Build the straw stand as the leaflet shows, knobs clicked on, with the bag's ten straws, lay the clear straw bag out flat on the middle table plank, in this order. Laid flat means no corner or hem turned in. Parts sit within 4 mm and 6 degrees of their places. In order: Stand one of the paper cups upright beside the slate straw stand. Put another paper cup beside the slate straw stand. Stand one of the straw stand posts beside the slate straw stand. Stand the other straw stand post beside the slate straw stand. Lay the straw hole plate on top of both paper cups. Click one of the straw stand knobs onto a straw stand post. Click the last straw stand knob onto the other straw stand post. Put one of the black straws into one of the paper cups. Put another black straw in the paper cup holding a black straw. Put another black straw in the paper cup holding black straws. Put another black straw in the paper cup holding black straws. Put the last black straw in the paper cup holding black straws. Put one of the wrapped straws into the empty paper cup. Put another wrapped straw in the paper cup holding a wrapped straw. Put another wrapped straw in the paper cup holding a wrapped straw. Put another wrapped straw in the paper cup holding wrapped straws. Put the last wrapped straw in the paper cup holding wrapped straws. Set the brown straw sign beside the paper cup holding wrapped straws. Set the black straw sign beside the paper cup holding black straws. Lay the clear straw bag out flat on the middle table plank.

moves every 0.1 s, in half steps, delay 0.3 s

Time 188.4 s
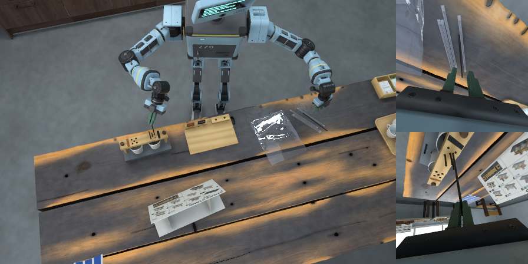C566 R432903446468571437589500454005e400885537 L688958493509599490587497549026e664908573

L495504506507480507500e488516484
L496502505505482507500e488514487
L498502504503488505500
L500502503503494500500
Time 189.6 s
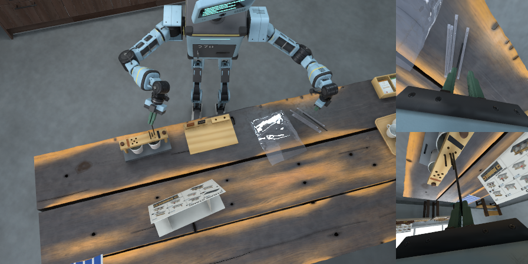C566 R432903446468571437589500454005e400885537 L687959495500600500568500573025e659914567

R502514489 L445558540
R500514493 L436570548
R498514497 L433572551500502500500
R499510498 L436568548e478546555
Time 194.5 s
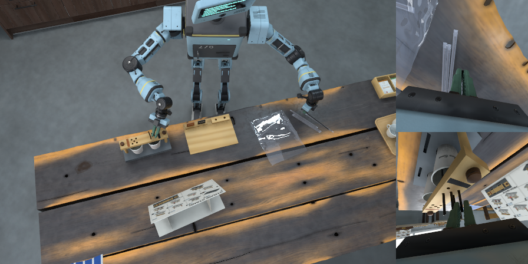C566 R433941443468571437589500454010e402900538 L675982501500600500569500572005e654927575

R540452538500474500500 L452484488479512495500
R561446545500466500500 L436480487473516497500
R587448539502462499500e491478504 L428478485470520497500
R603456530502462499500e506482488 L426478482469520495500
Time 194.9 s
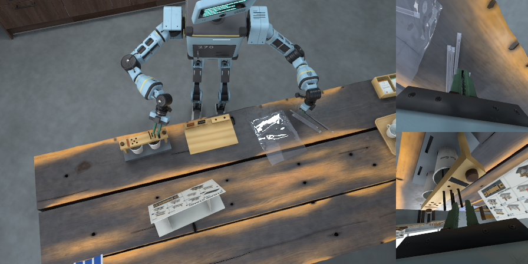C566 R436937447473570435592500462024e400898540 L671981500502600494571503570005e654928578

R611462524500462500500e515488477 L426478482469518495500
R611462524500462500500e520490473 L424476483468520496500
R610464527502462499500e525490470 L425476485468520496500
R610458527500462500500e528486467 L424472483467520494500
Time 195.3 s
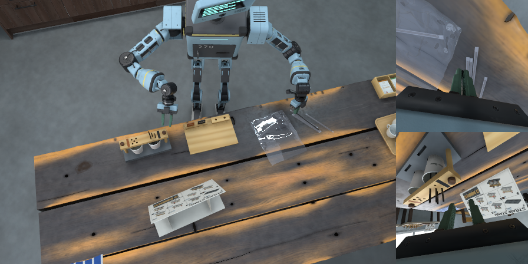C566 R455926455492571430599500488032e398894541 L655976496503596472581515557005e651932587

R610464527500462500500e532488465 L424474483469518495500
R610462527502462499500 L424474483469518495500
R607462526502462499500 L423474486469520495500
R609462528500460500500 L423474486469520495500
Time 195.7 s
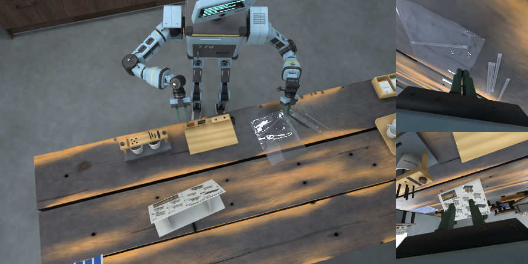C566 R476919460509571430599500513032e403892535 L641971493501588452588522543005e647937595

R609462528499460498500e548482463 L423474486469520495500
R609462528500462497500e552478463 L423472486468518496500
R610462530502462499500 L422472487467518494500
R608464531500462500500 L422474487469520495500
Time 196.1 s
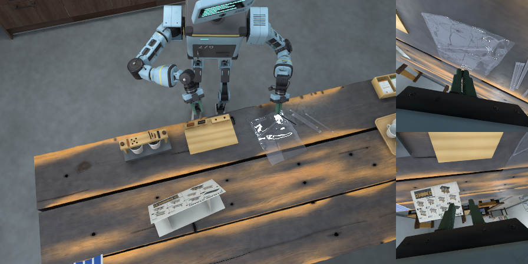C566 R499911466528571435591501541032e412889527 L625965490496575434593526524005e642941600

R605462530499462498500 L422472487469520495500
R605462530500462500500 L422470487468520496500
R605462530500462500500e572474473 L423472489468520496500
R603464530502464499500 L421472490469520495500
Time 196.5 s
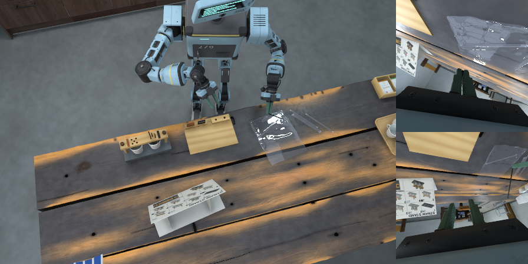C566 R526902473547571448574500567032e425885519 L606958487487555418597525502005e635946604

R583470524500470497500 L421470490469518495500
R563478519499478498500 L421472490469518495500
R538484512499486498500 L421472490467520494500
R522490506500492500500 L421470493467520494500
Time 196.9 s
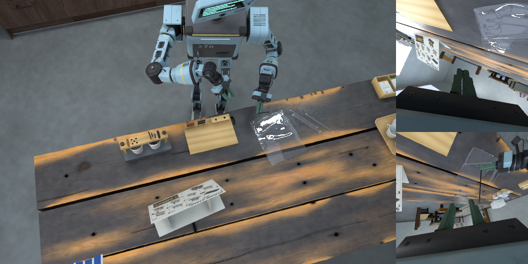C566 R548894480560571463553500585032e440880513 L589952484477536410597520483005e628950605

R508496501 L424472493469518495500
R504498502500498500500 L428474492472518495500
L442478495478516496500
L459484497483510497500
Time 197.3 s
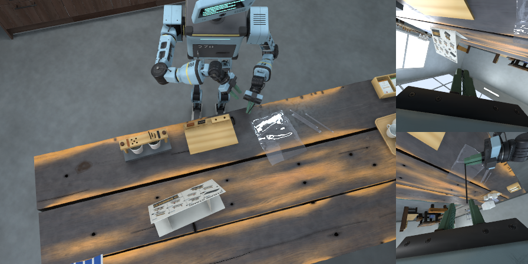C566 R555891482563571469545500589032e448879511 L572945482465514407594510466005e623953603

L474492499490506500500
L484496499494504499500
hold
L499498498
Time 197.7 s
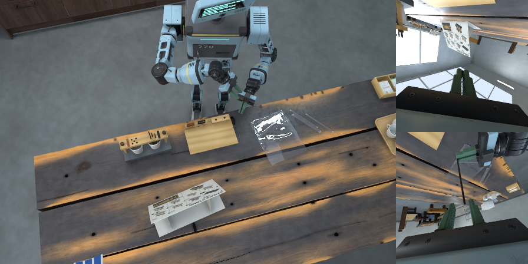C566 R556891483563571469544500590032e449879511 L561941481457502410590502457005e620955598

hold
hold
hold
R509510496500500500488
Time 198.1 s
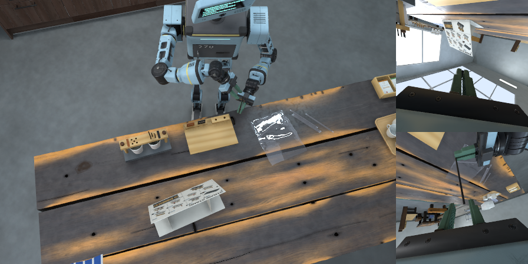C566 R556891483563571469544500590032e449879511 L559941481456500410590500456005e620955597

R520520493
R527530493
R529532492
R526528491
R518520494
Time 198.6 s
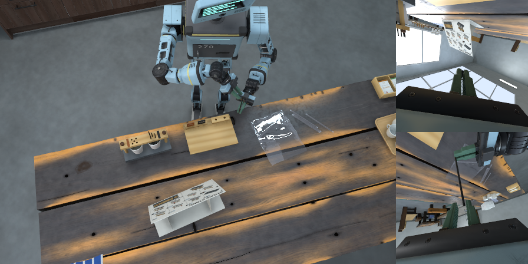C566 R557893482563571469544500590020e450880511 L559941481456500410590500456005e620955597

R510512497
hold
hold
R500498500500500500480
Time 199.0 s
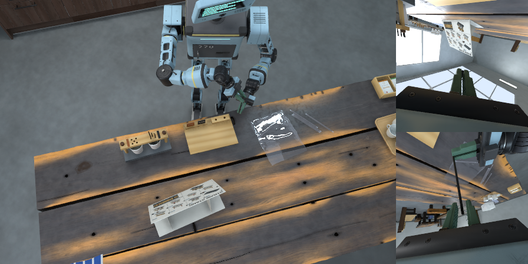C566 R563899480563571469544500590020e455883511 L559941481456500410590500456005e620955597

hold
hold
hold
hold
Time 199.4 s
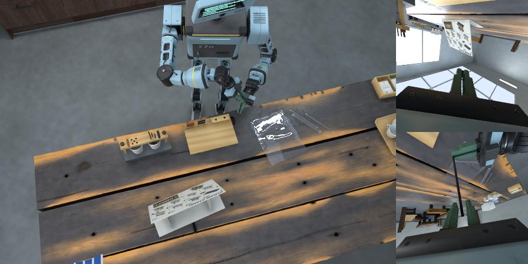C566 R563900480563571469544500590019e455883511 L559941481456500410590500456005e620955597

hold
L500500500500500500521
hold
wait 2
R489500498500504500500 L503500508
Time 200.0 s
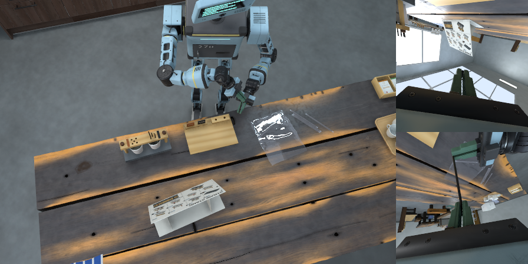C566 R563900480563571469544500590005e455883511 L559941481456500410590500456010e620955597

R474500494500510500500 L511500522
R451500491500520500500e459494505 L521502532503498500500
R426500486500530500500e443492506 L530504535511494502500
R410500484500536500500e434494511 L546510526521488505500
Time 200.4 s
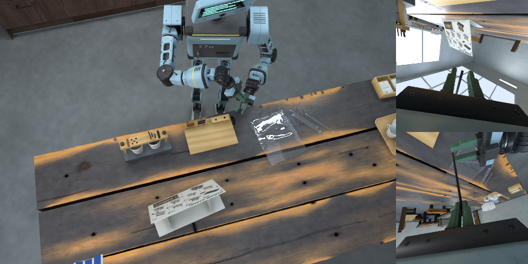C566 R563899480563571468545500589005e455883511 L560941481456500410590500456026e620955598

R402502484500538500500 L565518512526484506500
R404498483500536503500 L580520499529482506500
R404500483501538502500 L588524496531480505500
R404500483501538502500 L588522499531480505500
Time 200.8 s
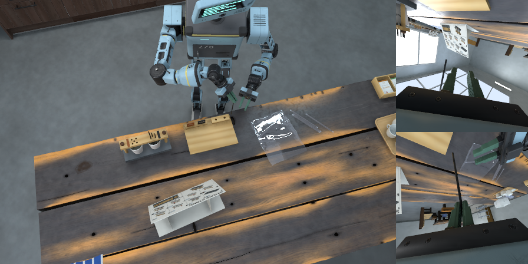C566 R548900477556571456562500578005e443882512 L567942488460507409592505460026e622953606

R402500484500538500500 L586522500531480505500
R402498484500538500500e447492523 L588524499532480507500
R402500484501538502500e451490525 L589524500532480507500
R402500484500538503500e456492524 L589522500531480505500
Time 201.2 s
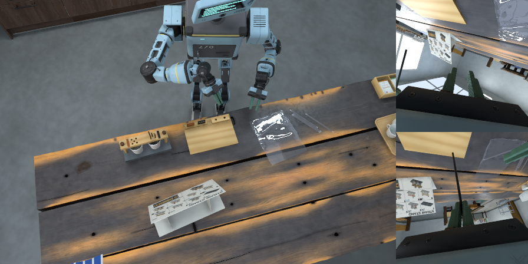C566 R527899473541571443581500558005e431882516 L585947488472526408596517475026e628949609

R402500487500538503500e457496526 L587522502531478505500
R402502487501538502500e459498525 L586524503531480505500
R401496485500538500500e460496526 L587520502529480506500
R402500487500538500500e463498527 L586522503532480507500
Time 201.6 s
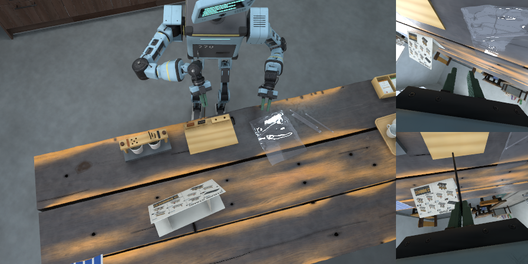C566 R509899470526571434593500536005e420881521 L601951488482544412597524492026e636944608

R400498488500540500500e465496527 L588520503532480507500
R403500488500540500500 L587522504531480505500
R401500489501538502500 L587522504531480505500
R403500488500538503500 L585520505531480505500
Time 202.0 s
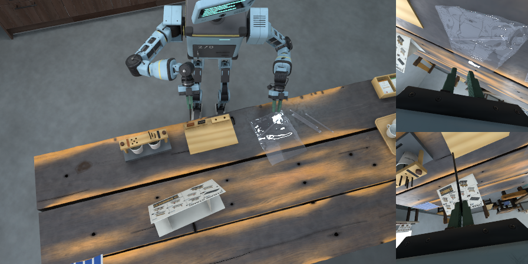C566 R484899467504571429600500505005e411880527 L622957489493564424595528515026e643939604

R402500487498538501500 L585520505531480505500
R411502485500536500500e480496520 L585520505532480507500
R424504483500530500500e488494514 L585520505532482507500
R435508475501522502500e490498510 L585520505531480505500
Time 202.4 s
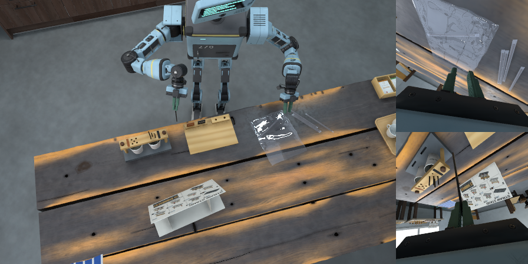C566 R463899464483571431597500477005e404880533 L641961490499580440590527535026e650933598

R440512467 L585520505531480505500
R446514462500502500500 L583520507531480505500
R453514462 L585516508531480505500
R465514468 L582516508531480505500
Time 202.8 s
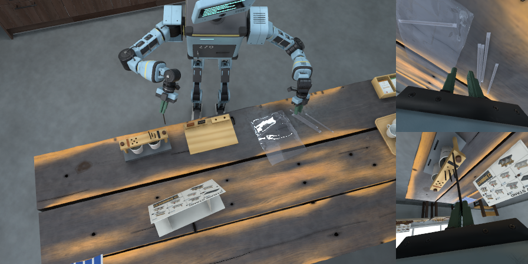C566 R446900460469571437590500456005e401880536 L659966491502592460582521553026e656926589

R479508478 L581516506529482506500
R491504487 L569514507525484504500
R495502493 L552512507520488503500
L535508504514492502500
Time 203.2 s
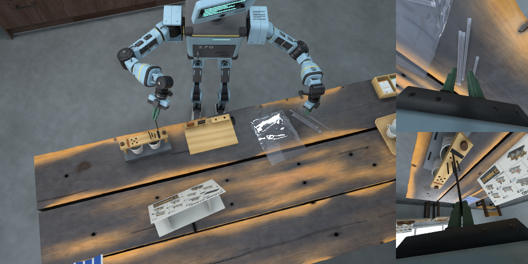C566 R436903452468571437589500455005e398882538 L677970493502598483573510568026e659920577

L520504503508494501500
R500500500 L510502500
hold
L503500500502500499500
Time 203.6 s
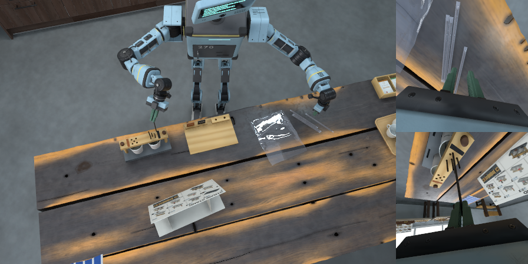C566 R434903451468571437589500455005e399882539 L689972494499600498566502575026e657917565

hold
hold
hold
R493506500 L489516505500500500495
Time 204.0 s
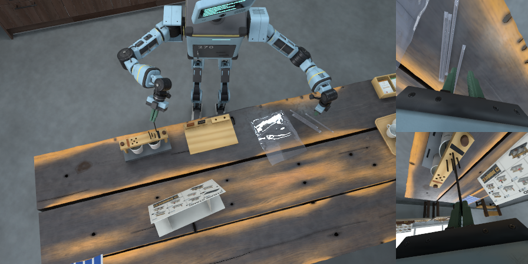C566 R434903451468571437589500455005e398882539 L690972494499600500565500576026e657916563

R484512499 L478534514
R483516497 L467552523
R487514495 L463560527
R492514496 L469560522
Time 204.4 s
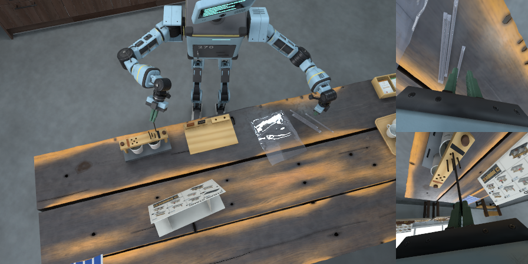C566 R433904450468571437589500455005e398882539 L689975495500600501565500576021e657917564

R496514498 L484548512
R499510498 L495534503
R499506498 L498522501500502500500
R500504500 L500510500
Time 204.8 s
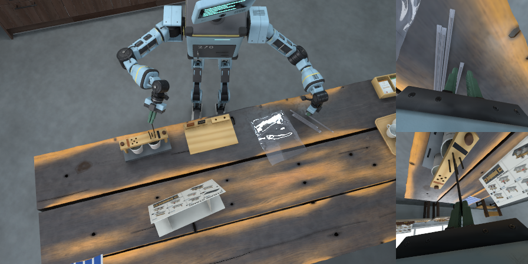C566 R431907450468571437589500455005e397883540 L682987500500600500565500576021e656923571

L500504500
L500502500
hold
hold
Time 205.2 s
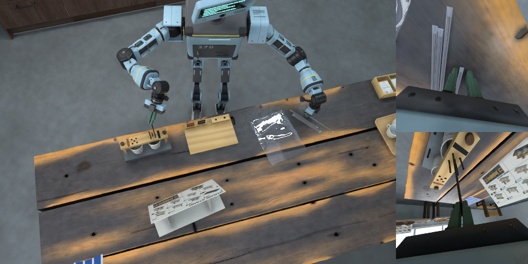C566 R431908449468571437589500455005e397884540 L682991500500600500565500576021e654925571

R500514500 L499500498
R500530500 L499500498500500500487
R500544500
R500548500e499512506
R501556502e499514506
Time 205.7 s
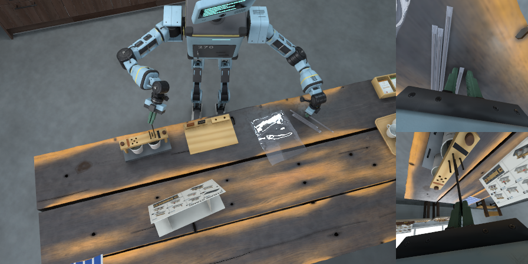C566 R431909450468571437589500455005e397885540 L682991500500600500565500576021e654925571

R501560502e499520506
R500568500e501526504
R500564500e502524503 L500502500500500500497
R501564502
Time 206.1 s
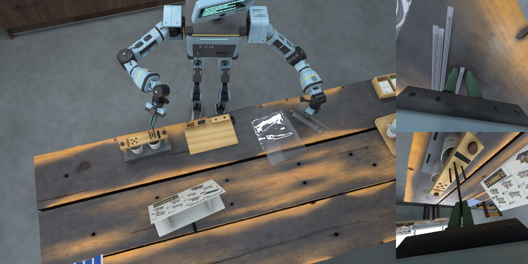C566 R431919449468571437589500455005e397888542 L682991499500600500565500576014e654924571

R501562502
R500546500
R500532500500500500514
R500516500500500500505
